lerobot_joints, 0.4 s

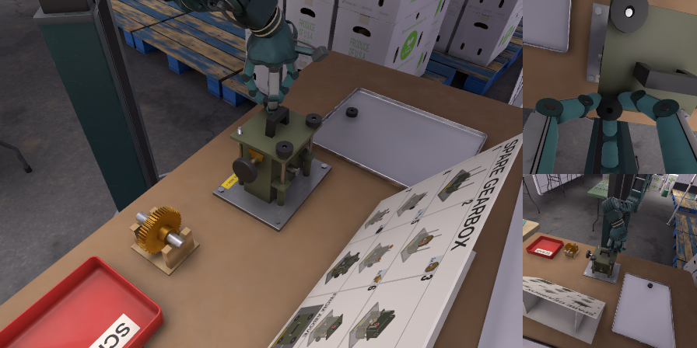R joints 70 7 102 42 -106 100, 262 -287 164, 0 0 -100, -92 -40 0, 23, tips 0 -20 151, 17 10 152, -17 10 151. Torso joints 805. Base. Camera 120 -893 571, 14 69 -70, 98 -19 1
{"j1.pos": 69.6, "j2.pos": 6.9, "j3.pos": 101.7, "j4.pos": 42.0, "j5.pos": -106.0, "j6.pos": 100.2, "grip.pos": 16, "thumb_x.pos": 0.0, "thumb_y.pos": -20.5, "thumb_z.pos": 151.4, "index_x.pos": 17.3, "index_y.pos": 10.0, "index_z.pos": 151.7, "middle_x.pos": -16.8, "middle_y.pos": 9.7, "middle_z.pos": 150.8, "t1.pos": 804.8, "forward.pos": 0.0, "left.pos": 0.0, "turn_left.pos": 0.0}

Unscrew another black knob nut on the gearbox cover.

{"j1.pos": 69.4, "j2.pos": 7.2, "j3.pos": 102.3, "j4.pos": 42.1, "j5.pos": -106.3, "j6.pos": 101.2, "grip.pos": 19, "thumb_x.pos": 0.0, "thumb_y.pos": -23.8, "thumb_z.pos": 151.6, "index_x.pos": 19.7, "index_y.pos": 11.8, "index_z.pos": 151.8, "middle_x.pos": -18.5, "middle_y.pos": 10.1, "middle_z.pos": 150.8, "t1.pos": 805.1, "forward.pos": 0.1, "left.pos": 0.0, "turn_left.pos": 0.0}
